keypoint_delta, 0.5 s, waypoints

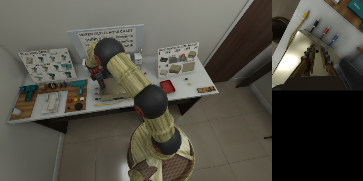R -298 859 563, 0 100 0, -72 0 69, 20. Head -32 59. Camera 987, 0 86 51, 100 0 0

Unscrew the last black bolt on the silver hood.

R502500500460500490542500510
